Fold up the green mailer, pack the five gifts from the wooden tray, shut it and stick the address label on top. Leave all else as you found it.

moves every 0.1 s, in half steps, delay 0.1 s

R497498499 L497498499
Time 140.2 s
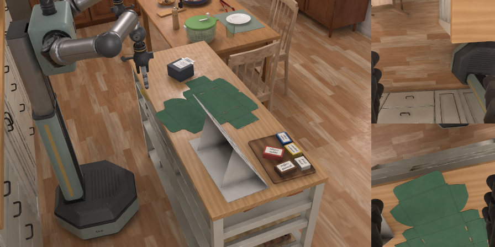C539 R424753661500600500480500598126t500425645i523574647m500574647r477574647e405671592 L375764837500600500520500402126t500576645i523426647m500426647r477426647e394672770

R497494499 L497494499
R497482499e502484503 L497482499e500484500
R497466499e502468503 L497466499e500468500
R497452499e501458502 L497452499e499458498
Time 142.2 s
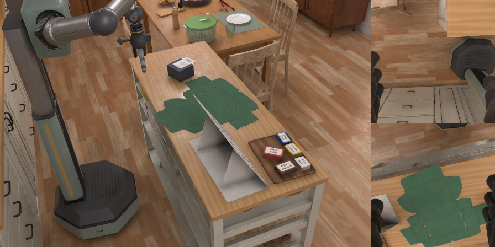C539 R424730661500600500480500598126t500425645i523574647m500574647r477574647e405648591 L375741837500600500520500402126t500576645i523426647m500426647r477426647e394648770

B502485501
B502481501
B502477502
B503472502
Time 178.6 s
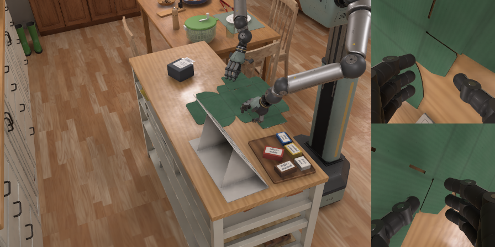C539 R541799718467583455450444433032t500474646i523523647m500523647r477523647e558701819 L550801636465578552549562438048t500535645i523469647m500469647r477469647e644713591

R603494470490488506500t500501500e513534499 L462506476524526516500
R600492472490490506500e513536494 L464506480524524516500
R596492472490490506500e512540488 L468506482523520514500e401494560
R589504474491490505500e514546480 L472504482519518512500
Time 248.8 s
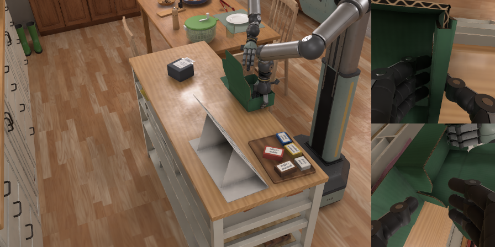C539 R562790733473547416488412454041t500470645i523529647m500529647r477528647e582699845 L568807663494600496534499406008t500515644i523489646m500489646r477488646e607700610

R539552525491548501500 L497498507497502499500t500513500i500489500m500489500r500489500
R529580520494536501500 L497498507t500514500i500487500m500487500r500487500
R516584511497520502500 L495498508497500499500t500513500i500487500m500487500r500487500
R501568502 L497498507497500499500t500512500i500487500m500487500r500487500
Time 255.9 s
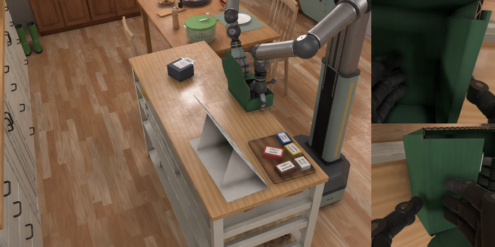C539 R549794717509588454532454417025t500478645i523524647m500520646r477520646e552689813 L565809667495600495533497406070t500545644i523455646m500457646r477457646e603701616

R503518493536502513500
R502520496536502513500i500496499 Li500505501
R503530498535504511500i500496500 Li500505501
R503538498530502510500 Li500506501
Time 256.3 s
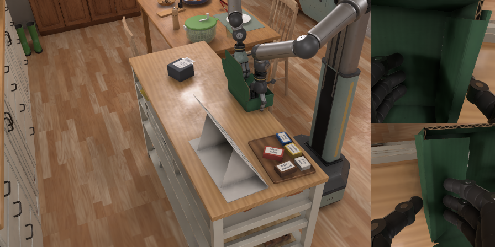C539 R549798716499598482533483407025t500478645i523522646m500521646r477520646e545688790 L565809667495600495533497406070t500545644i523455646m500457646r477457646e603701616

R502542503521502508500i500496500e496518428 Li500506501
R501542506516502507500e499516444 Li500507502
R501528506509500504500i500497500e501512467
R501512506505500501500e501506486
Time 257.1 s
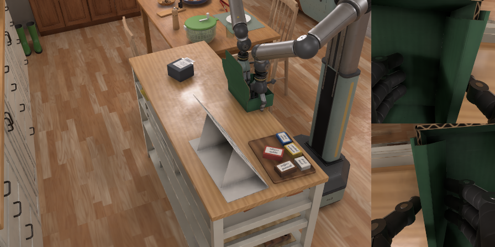C539 R549806716494600497532499405026t500478645i523521647m500521646r477521646e545691778 L565809667495600496533498406070t500545644i523455647m500457646r477457646e603701616

R500504507495500499500m500499500 Li500509500
R500504507495500499500t500505500m500499499 Li500510500
R500504504496498498500t500505500
R500502504t500505500
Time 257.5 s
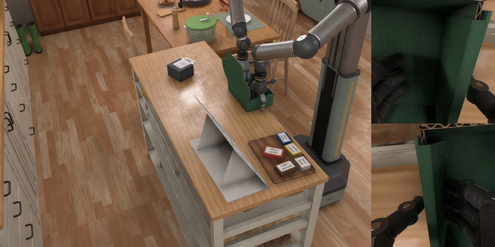C539 R549806717495600493533495406023t500483645i523523647m500523647r477523647e545691782 L565809667495600496533498406070t500545644i523456647m500457646r477457646e603701616

R500502504500500500500t500505500i500498499m500499500
R502506503504502502500t500505500
R503512501509502504500t500503499i500496499m500497500r500498500 Li500510500
R503516501511500503500t500513493i500490497m500491497r500491497
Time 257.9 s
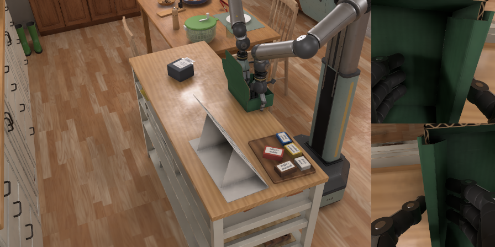C539 R549806717494600493533496406019t500486645i523523647m500523647r477523647e545691781 L565809667495600496533497406070t500545644i523456646m500457646r477457646e603701616

R501518502511500503500t500523487i500484495m500485495r500485495
R502516503508500502500t500528483i500481494m500483494r500483494 Li500510501
Rt500527484i500483495r500485496
Ri500487497m500488497r500489497 Li500510501
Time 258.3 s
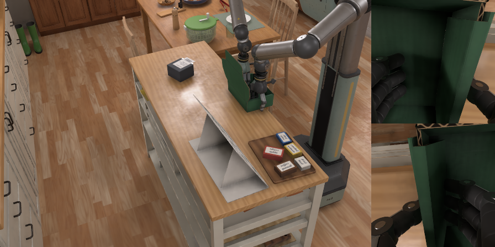C539 R548808717492600500533503405009t500490643i523517644m500517644r477516644e545692776 L565809667495600495533497406070t500545644i523457646m500457646r477457646e603701616

Rt500520489i500491498m500491498r500492498
Ri500490497r500491497
Li500506501
Lt500498500m500501500r500501500
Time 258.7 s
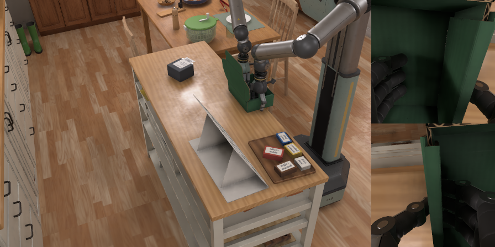C539 R548808717492600500533503406004t500494641i523515645m500515645r477515644e545692776 L565809667495600495533497406070t500545644i523460646m500457646r477457646e603701616

L501500495t500495500i500506500m500505500r500505500
L499490498
L502488496498500501500t500495500m500505500r500505500
L508490490504500502500t500495500i500505500m500505500r500505500
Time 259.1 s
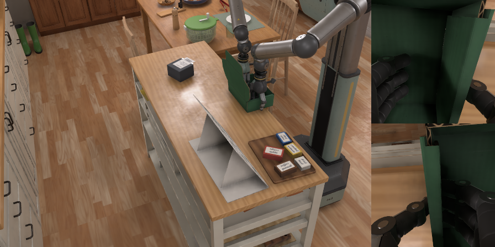C539 R548808717492600501533503406004t500494641i523515645m500515645r477515644e545692776 L565808667495600494533496406063t500541644i523464647m500461646r477461646e603701617

L512494486505500504500t500495500i500505500m500505500r500505500
L512498486505500504500t500495500i500505500m500505500r500505500
L508500490t500495500i500505500m500505500r500505500
Lt500496500i500505500m500505500r500505500
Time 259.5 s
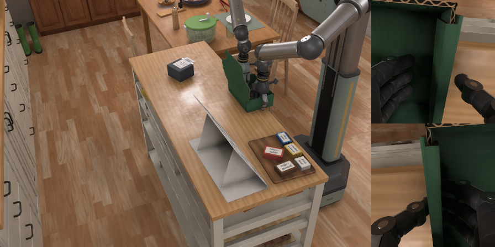C539 R548808717492600501533503406004t500494642i523515645m500515645r477515644e545692776 L567807664493600497533500406053t500536644i523469647m500466646r477466647e606700612

R503508498 Lt500496500i500505500m500505500r500505500
Lt500496500i500505500m500505500r500505500
R504504500 Lt500496500i500505500m500505500r500505500
R503502501t500519489i500489497m500489496r500490497 Lt500496500i500505500m500505500r500505500
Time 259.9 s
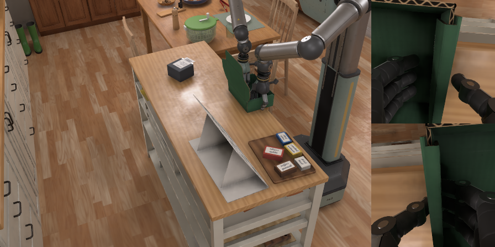C539 R548808717492600501533503406004t500494642i523515645m500515645r477515644e545692776 L567807664493600497533500406043t500532645i523475647m500472646r477472647e607700611

R495502499 L495498496t500496500i500505500m500505500r500505500
R485500495 L487498494t500496500i500505500m500505500r500505500
R474500492t500520489i500488496m500488496r500488496 L476500491t500496500i500505500m500505500r500505500
R468500489 L469502488t500496500i500505500m500505500r500505500
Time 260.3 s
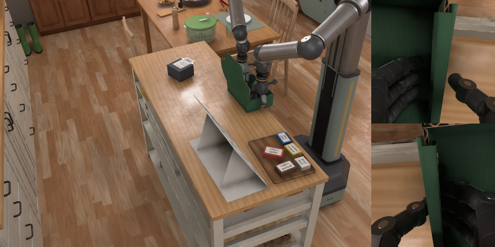C539 R546808717492600501533503406004t500494642i523515645m500515645r477516645e545692776 L565807663493600497533500406033t500528645i523481647m500477646r477478647e606700611

R469500491 L469500488t500496500i500505500m500505500r500505500
R473500491 L476498491t500496500i500505500m500505500r500505500
R485500495 L488498496t500496500i500505500m500505500r500505500
Lt500496500i500505500m500505500r500505500
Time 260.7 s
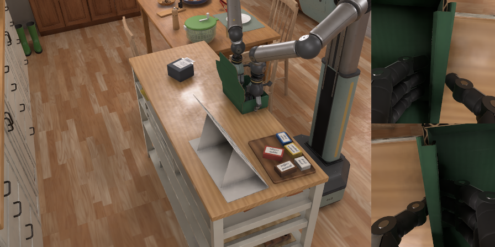C539 R539808714493600501533503406004t500494642i523515645m500515645r477516645e545692774 L558807660493600497533500406023t500524645i523486647m500483646r477483647e605700613

Lt500496500i500505500m500505500r500505500
Lt500496500i500505500m500505500r500505500
Lt500496501i500501500m500505500r500505500
Lt500496500i500500499m500505500r500505500
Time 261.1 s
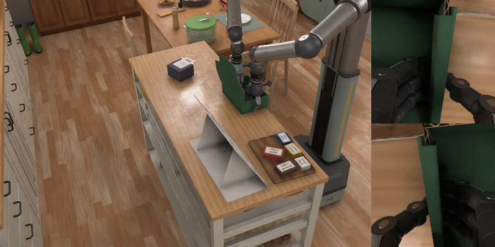C539 R539808714492600500533503406004t500494642i523515645m500515645r477516645e545692774 L558807660493600497533500406013t500520645i523490647m500489647r477489647e605700613

Lt500496500m500505500r500505500
Lt500495500m500500499r500501500
Lt500495500m500499500
Lt500495498i500502499m500504498r500504498
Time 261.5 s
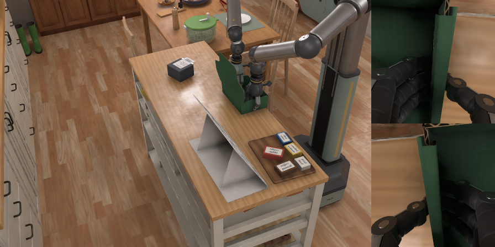C539 R539808714492600500533503406004t500494642i523515645m500515645r477516645e545692774 L558807660493600497533500406007t500516645i523490646m500491647r477491647e605700613

Lt500486493i500509497m500512496r500511495 B502498500
Lt500476487i500515494m500517493r500517493 B511491500
Lt500474485i500515493m500518492r500518492 B522482500
Lt500474485 B529477501
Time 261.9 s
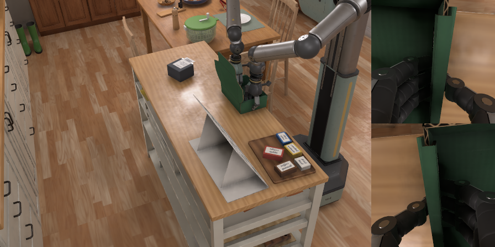C539 R537807715492600501533503406004t500494642i523515645m500515645r477516645e543692774 L556807661493600498533500406004t500514644i523492646m500492646r477493647e602700614

B528479501
Rt500519489m500487495r500487495 Li500514494 B520485500
R509500499
hold
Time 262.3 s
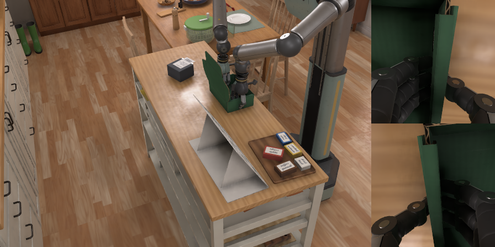C539 R521808720493600500533502406003t500494642i523515645m500515645r477516645e529691779 L540808666494600497533499406003t500514644i523492646m500493646r477493646e589699618

hold
hold
hold
hold
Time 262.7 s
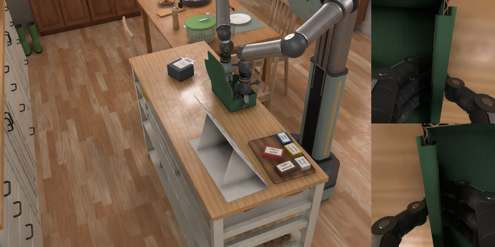C539 R525808719492600501533503406004t500494642i523515645m500515645r477516645e529692778 L544807665493600498533500406003t500514644i523492646m500493646r477493647e590700618

hold
L503498501500500500500
Ri500488496m500486494r500486495
hold
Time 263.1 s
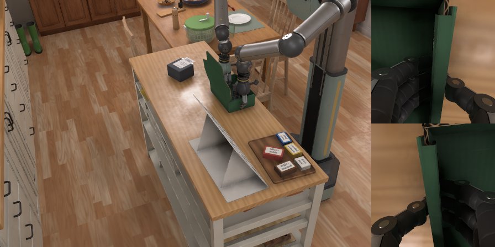C539 R523808719492600500533503406004t500494642i523515645m500515645r477516645e529692779 L543807665493600498533500406003t500514644i523492646m500493646r477493647e589700618

R503498501500500500500t500512494i500493498m500492497r500491497 Lt500483492i500509496m500510496r500510495
R502496499t500502499i500499500m500499500r500498500 L500496500t500497499i500502499m500502499r500502499
Rt500499500i500501500m500501500r500501500 L500494500t500501500i500499500m500499500r500499500
R501494502 L503494501
R501492502i500501500m500501500r500501500 L503494501t500500499i500499500m500499500r500499500
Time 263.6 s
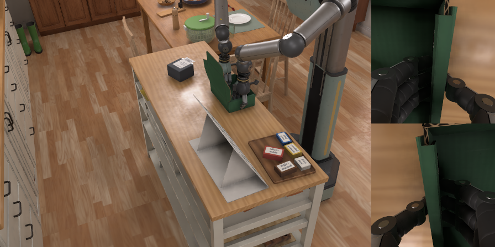C539 R523808719493600500533503406007t500492643i523516646m500517646r477517646e529692779 L543807665493600498533500406007t500516645i523491646m500491647r477492647e589699618

R504492502t500499500 L503494501t500501500
R504484502t500496500i500504500m500504500r500504500 L503484501t500504499i500496499m500496499r500496499
R503464501t500486501i500510500m500509500r500510500 L504460502t500509500i500489500m500489499r500489499
R501440502t500481501i500513500m500513500r500514500 L504434500500502500500t500511500i500486500m500485499r500485499
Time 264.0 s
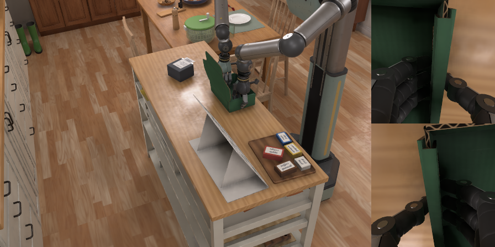C539 R524806719493600500533503406010t500491643i523518646m500518646r477519646e529691779 L543805665493600498533500406010t500517644i523489646m500490647r477490647e589699618

R499416503t500481502i500513501m500513501r500513501 L504414491500508500500t500513500i500486500m500486500r500485500
R497408518492498498500i500508501m500508501r500508501e496444551 L507420470500522500500t500513501i500488501m500487501r500487501
R493416554479496492500i500503501m500503501r500503501e508450621 L519458435499546498500t500513501i500489501m500489501r500488501
R489428589468496487500t500496500i500499500m500499500r500499500e531468673 L527490406498566497500t500513500i500489500m500488500r500488500
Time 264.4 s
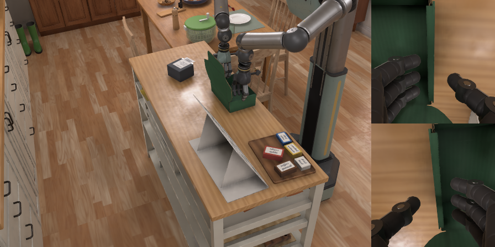C539 R523790721493600498534500406042t500473645i523532647m500532646r477533646e528681786 L543790662493600498525500403038t500529645i523474646m500474646r477474646e592690612

R486442604463496485500i500498500m500498500r500498500e556482688 L529504398498574497500t500513500i500488500m500488500r500488500
R488452603461494486500m500498500r500497500e572490672 L527502395497574499500t500513500i500488500m500488500r500488500
R492464582469496488500 L530502392497574499500t500513500i500488500m500488500r500488500
R492472556479498492500 L531500390496576498500t500513500i500488500m500488500r500488500e555472464
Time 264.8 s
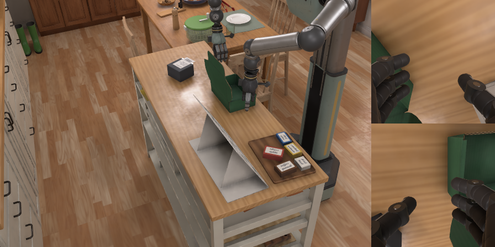C539 R520776741503596472536473411044t500469645i523531647m500531647r477532647e539675825 L549789640494600500473499404066t500544645i523460647m500460647r477460647e605684599

R495486526490498495500 L532500387498578497500t500513500i500488500m500488500r500488500e548472471
L534502386499578498500t500509500i500491500m500491500e549478473
R502500499500500500500 L536504389499578498500t500504500e546486476
L533500393497578499500e536482483
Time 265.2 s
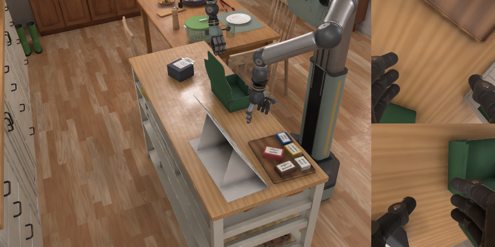C539 R519773748507592463535462414044t500469645i523530647m500530647r477530647e546675836 L557789613497600502420498440095t500558645i523446647m500446647r477446647e620677591

L534498395497578499500t500499500
L534498395496578498500e525496492
Re497504495 L530502395496578498500e519508493
L527506399496574498500e514516496
